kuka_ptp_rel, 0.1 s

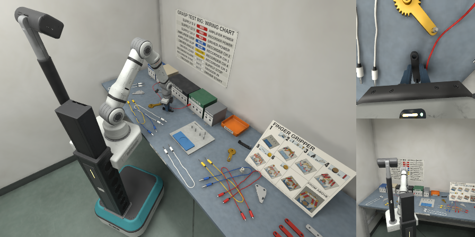R joints 18 37 120 0 23 70, 489 -141 17, 1 -1 -100, 100 3 1, 19. Torso joints 519. Base. Camera -568 -684 1015, 67 29 -68, 40 -92 1

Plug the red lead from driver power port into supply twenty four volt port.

PTP_REL {A1 0.80, A2 -0.21, A3 0.23, A4 -0.47, A5 -0.25, A6 -6.65}
GRIP(0.0)
